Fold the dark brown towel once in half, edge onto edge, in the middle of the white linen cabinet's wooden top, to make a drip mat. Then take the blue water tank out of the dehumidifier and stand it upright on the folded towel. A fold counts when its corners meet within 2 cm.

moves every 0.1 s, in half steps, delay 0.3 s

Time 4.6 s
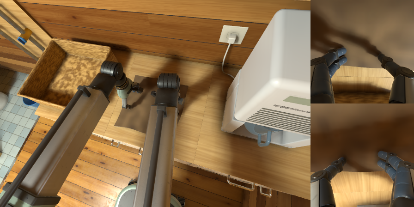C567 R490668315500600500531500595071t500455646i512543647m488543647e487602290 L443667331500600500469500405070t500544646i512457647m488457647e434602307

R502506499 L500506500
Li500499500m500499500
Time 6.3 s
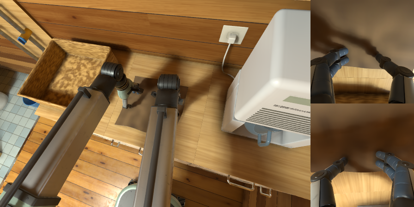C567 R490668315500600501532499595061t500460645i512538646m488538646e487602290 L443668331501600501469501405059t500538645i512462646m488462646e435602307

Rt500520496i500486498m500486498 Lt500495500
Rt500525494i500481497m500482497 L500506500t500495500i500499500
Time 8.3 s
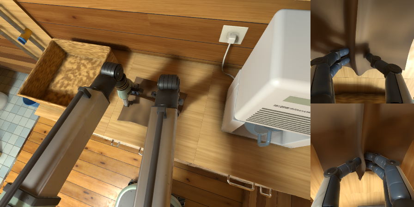C567 R490668315500600501532499595002t500491642i512510644m488511645e487603290 L443668330500600500469501405036t500516646i512463646m488463646e435602307

Lt500494499
Lt500494499
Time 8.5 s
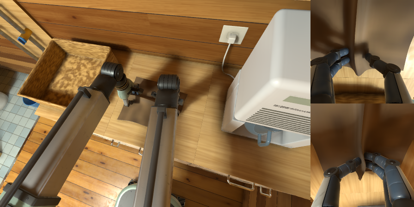C567 R490668315500600501532499595002t500491642i512510644m488511645e487603290 L443668330500600500469501405033t500514646i512463646m488463646e435602307

Lt500494500
hold
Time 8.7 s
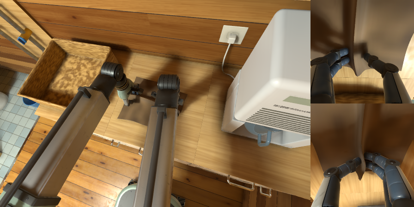C567 R490668315500600501532499595002t500491642i512510644m488510645e487603290 L443668330500600500469501405030t500510646i512463646m488463646e435602307

Lt500496500
Lt500495497i500505500m500505500
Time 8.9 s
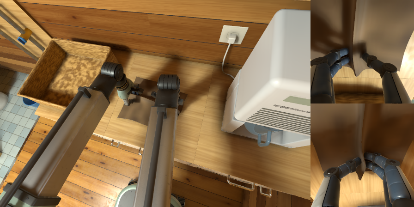C567 R490668315500600501532499595002t500491642i512510644m488510645e487603290 L443668330501600500469501405027t500507645i512463646m488463646e435602307

Lt500488493i500513499m500513499
Lt500482488i500519497m500519497
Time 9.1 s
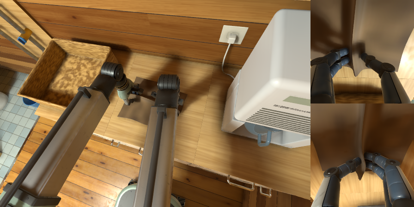C567 R490668315500600501532499595002t500491642i512510644m488510645e487603290 L443668330501600500469501405024t500504646i512463646m488463646e435602307

Lt500483490i500518497m500518497
Ri500488495 Lt500488493i500514497m500514497
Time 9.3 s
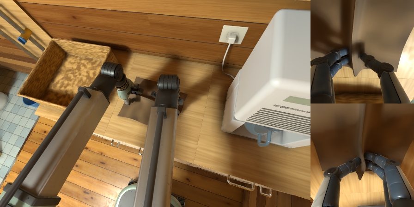C567 R490668315500600501532499595002t500491642i512510644m488510645e487603290 L443668330501600501469501405022t500502645i512463646m488463646e435602307

Lm500512497
R500500500 L499500498i500513497
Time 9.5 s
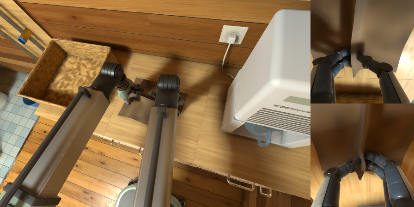C567 R490668315500600501532499595002t500491642i512510644m488510645e487603290 L443668331501600501468501405005t500494640i512471645m488471646e435602307

R500494500502500499500 L500494500502500499500t500489493m500512497
R501482502504500499500 L500482500504500499500i500514497m500513497
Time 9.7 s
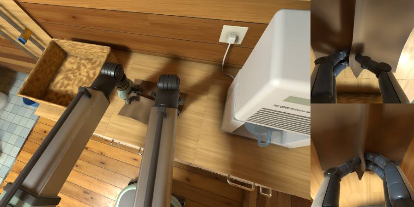C567 R490668315500600501532499595002t500491642i512510644m488510645e487603290 L443668331501600501468501405001t500492640i512473645m488474645e435603307

R501460504511500497500t500514494 L501460504510500497500
R502434508517500495500i500488495 L502434508517500495500i500514497
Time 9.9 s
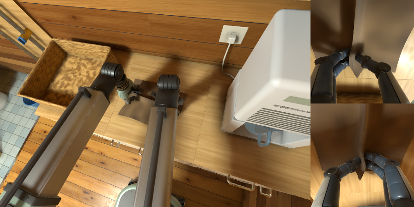C567 R490668315500600501532499595002t500491642i512510644m488510645e487603290 L443668331501600501469501405002t500493640i512473645m488475645e435603307

R505408515526500490500 L503408516527500492500
R507392523534500488500i500487495m500486494 L505392524534500490500i500514496
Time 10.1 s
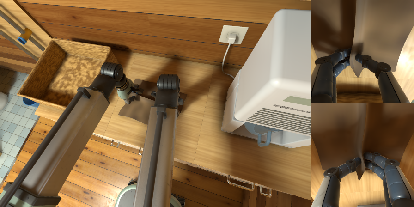C567 R490667315501600502532498595002t500491642i512510644m488510645e487602289 L443667331501600502468502405001t500493641i512474645m488475645e434602306

R511390536542498485500t500514493 L509390535542500485500m500513496
R512400546546498486500i500486494m500485494 L512400545545498484500
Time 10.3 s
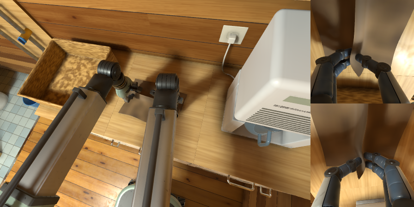C567 R491661316502600507531493595002t500492642i512510645m488511645e487598287 L443661332503600507469507405001t500493641i512474646m488476645e434598304

R515420556547498484500 L514420552547498484500
R516440560547498484500t500514493 L516438558548498485500
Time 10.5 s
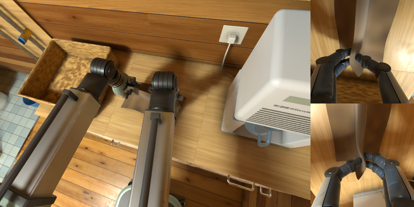C567 R491652318506598517531482593002t500492642i512510645m488511645e485591284 L444652334506598517469518407001t500493641i512474646m488475645e433591301

R517458557543500485500 L517458555542500487500
R515474550536500489500 L515474550536500489500
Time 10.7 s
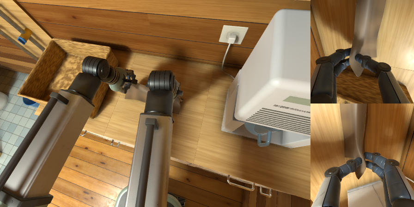C567 R493644323510595530529469590002t500492642i512510645m488511646e484585280 L445644338510595530471531410001t500493640i512474646m488475645e431586297

R512486538527500492500t500514493m500484493 L511486536527500492500
R508494525517498495500i500485494 L508494525517500495500t500489493
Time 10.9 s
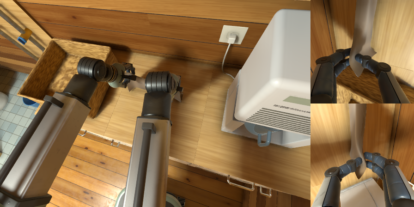C567 R494639328514590542527456585002t500492642i512510645m488511646e483583278 L446639343514590542473544415001t500493640i512474646m488475645e430583294

R504496513 L504496513510500497500
hold
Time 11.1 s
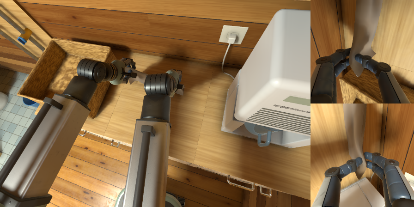C567 R495637332517585551526447580001t500492642i512510645m488511646e483584277 L448637348516585551474553419001t500492640i512474646m488475645e430584293

R501498502502500499500i500485493
Rt500515493
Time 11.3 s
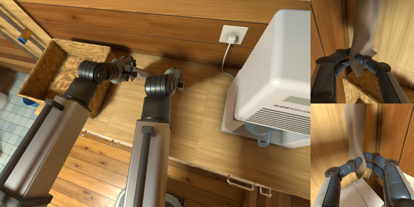C567 R496637335518582555525443578001t500492642i512510646m488511646e483585276 L448637350518582554475557422001t500492640i512473646m488475645e430585293

hold
hold
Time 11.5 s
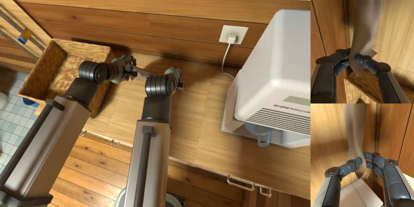C567 R496637335518581555524442578001t500492642i512510646m488511646e483585276 L448637350518581555475558423001t500492640i512473646m488475645e430585293

hold
Rm500483492
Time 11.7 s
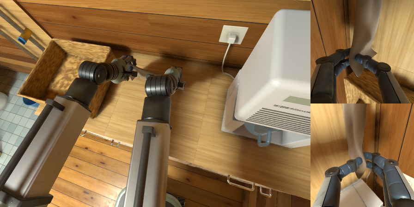C567 R496637335518581556524442577001t500492642i512510646m488511646e483585276 L448637350518581555475558423001t500492640i512473646m488475645e430585293

hold
R499500498 L499500498
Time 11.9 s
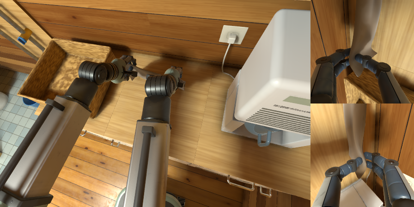C567 R496637335518581556524442577001t500493642i512510646m488512647e483585276 L448637350518581555475558423001t500492640i512473646m488475645e430585293

R498506492502500499500 L498506492504500499500
R495516485506500498500 L495516485506500498500
R491532469511500497500 L491532471511500497500
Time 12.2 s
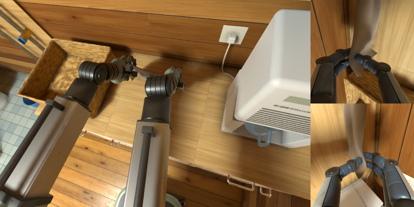C567 R496637335518581556524442577001t500493642i512510646m488512646e483585276 L448637350518581555475558423001t500492640i512473646m488475645e430585293

R487546458517500495500 L485544458517500495500
R484554448519500494500 L482554449521498494500i500515496
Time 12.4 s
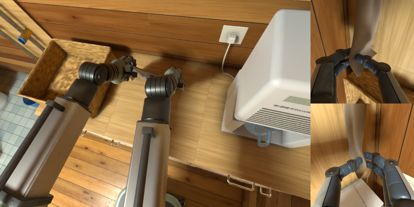C567 R496637335518581556524441577001t500493642i512510646m488512646e483586276 L448637350518581556475559423001t500492640i512473646m488475645e429586292

R481556443521500494500 L481556443520498492500
R480554441519500494500 L482556441519500492500
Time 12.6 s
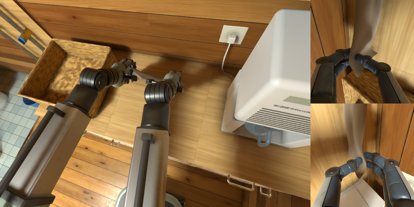C567 R495640333519579559524438575001t500493642i512510646m488512647e482588273 L448640348519579559476561425001t500492640i512473646m488475645e428588290

R479554439517500495500 L481554439517500495500
R479552437513500496500i500484493 L479552437513500496500
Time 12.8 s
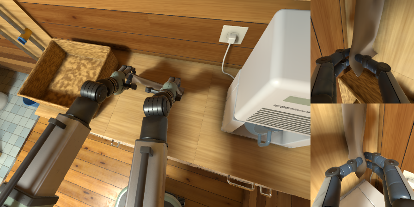C567 R494645328520575563523434571001t500493642i512510646m488512647e480594267 L446645344520575563477566429001t500492640i512473646m488475646e426594283

R478550436510500497500 L479550437510500497500
R480546435508500498500 L478546436508500498500
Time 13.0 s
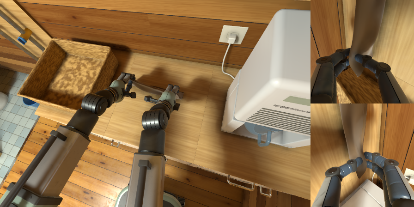C567 R492650324522571567522430568001t500493642i512510646m488512647e478600260 L445650339522571567479571432001t500492640i512473646m488475646e424599276

R481542437506500498500 L481542437506500498500
R483536443 L483536443
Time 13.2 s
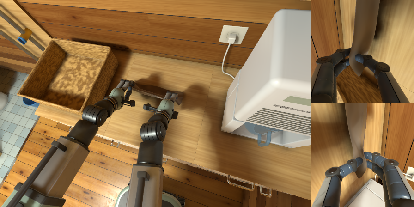C567 R491654318522568570521427565001t500493642i512510646m488512647e476605253 L443654334522568570479573435001t500493641i512474646m488475645e422605270

R485528450504500499500 L485528452504500499500
R490520466 L490520466
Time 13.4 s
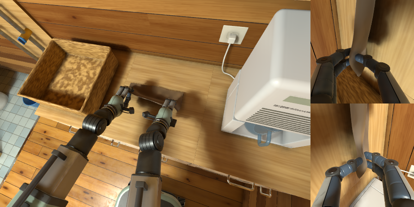C567 R489658313523566571520425563001t500493642i512510646m488512647e474609247 L441658328523566571480575437001t500492641i512473646m488475646e420609264

R493512477 L493512477
L497506489
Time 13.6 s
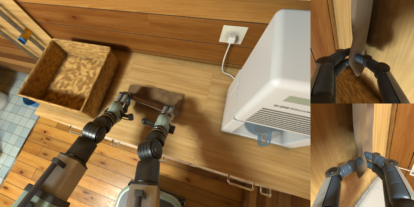C567 R487661308523565572520424562001t500493642i512510646m488512647e473612242 L440661324523565572480576438001t500492640i512473646m488475646e419611258

R498502494 L498502494
hold
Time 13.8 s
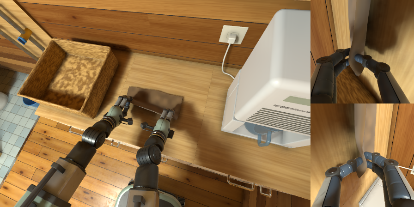C567 R487663306523565573520424561001t500493642i512510646m488512647e472613238 L439663321523564573480576439001t500492641i512473646m488475646e417613255

hold
hold
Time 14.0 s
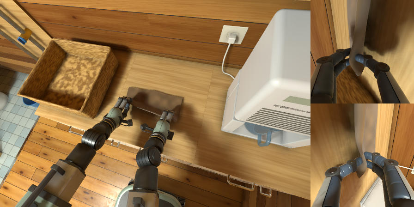C567 R486663305523564573520424561001t500493642i512510646m488512647e472614237 L439663320523564573480577439001t500493641i512474646m488475646e417614254

R500498500498500501500t500507498i500492497m500491497 L500498500498500501500t500494496i500512496m500510497
R500498500494500502500t500476509i500522506m500520506 L500498500494500502500t500517505i500502499m500500499
R500498500487500504500t500442507i500550504m500549504 L500498500487500504500t500538506i500492500m500490501
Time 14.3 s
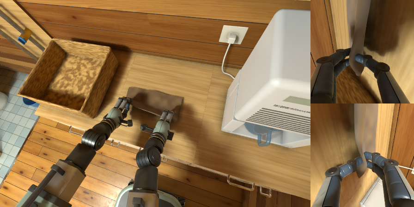C567 R486663305523565573520424561001t500493642i512510646m488512647e472614237 L439663320523564573480576439001t500492641i512474646m488475646e417614253

R500498500479500506500t500436502i500551502m500551502 L500498500479500506500t500542504i500488500m500486501
R501500498469500509500i500537498 L499498498469500509500t500533501i500487501
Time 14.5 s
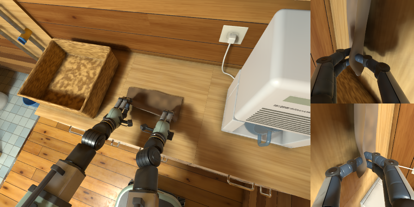C567 R486663305523565572520424562002t500492643i512511647m488512647e472614237 L439663320523565572480576438001t500493641i512474646m488475646e417614254

R500512494460500512500t500454491i500526494m500526494 L498500499462500512500t500516498
R500518492450500515500t500450486 L498500499454500514500t500507499i500497500
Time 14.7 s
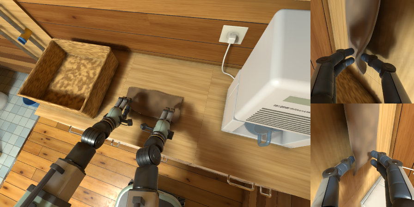C567 R486662305523568570521426564052t500469652i512538653m488538653e472613238 L439663320522568570479573435025t500514646i512472646m488472646e417613254

R499520490447500518500t500446483 L499504498449500518500t500506500
R498524488443500519500t500446480 L498504494447500518500
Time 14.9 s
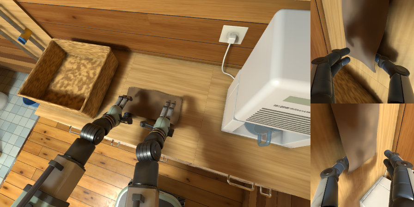C567 R486661305521573565522432570082t500462652i512561651m488561651e473609241 L438663319520574564478567429053t500534646i512464646m488464646e418610257

R499528484443498519500t500452481 L495504491447500518500t500505500
R498528473445498517500t500461482 L488504483446500516500t500504500
